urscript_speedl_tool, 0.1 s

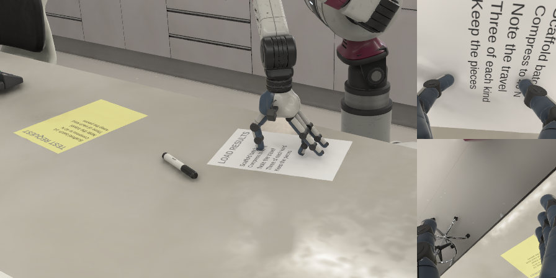R 35 448 2000, 0 100 0, 12 0 -99, 126, tips 0 -75 145, 23 74 147, 0 74 147, -23 74 147. L 128 716 1485, 1 100 -1, -93 1 37, 83, tips 0 51 144, 23 -99 132, 0 -49 146, -23 -99 132. Camera 732, -3 42 91, 100 6 0

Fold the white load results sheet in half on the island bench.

speedl(in_tool([0.000, 0.000, 0.000, 0.00, 0.00, 0.00]), a=5) # right
rq_move(0) # right
set_thumb([0.000, 0.000, 0.000]) # right
set_index([0.000, 0.000, 0.000]) # right
set_middle([0.000, 0.000, 0.000]) # right
set_ring([0.000, 0.000, 0.000]) # right
speedl(in_tool([0.000, 0.000, 0.000, 0.00, 0.00, 0.00]), a=5) # left
rq_move(112) # left
set_thumb([0.000, 0.000, 0.000]) # left
set_index([0.000, 0.000, 0.000]) # left
set_middle([0.000, 0.000, 0.000]) # left
set_ring([0.000, 0.000, 0.000]) # left
